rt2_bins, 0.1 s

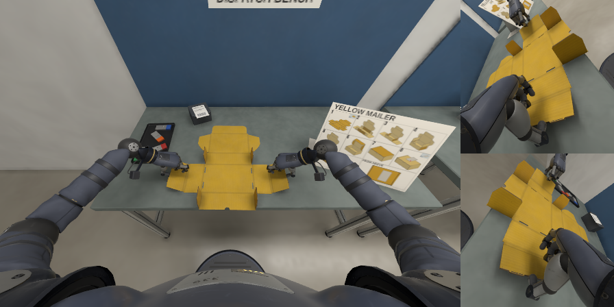R 480 -220 44, 2 4 -100, 22 98 5, 36, tips 15 10 109, 16 78 107, 6 44 74, -10 40 66, -21 39 60. L 487 241 43, 2 -4 -100, -19 98 -5, 36, tips 15 -10 109, 16 -77 107, 6 -44 74, -10 -40 66, -21 -39 59. Base. Head 0 52. Camera 122 0 647, 62 0 -78, 0 -100 0

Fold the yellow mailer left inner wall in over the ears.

0 128 132 132 128 128 128 195 128 128 128 128 128 128 128 128 128 128 128 128 128 128 128 128 124 132 128 128 128 197 128 126 127 128 128 128 128 128 128 128 128 128 128 128 128 128 128 128 128 128
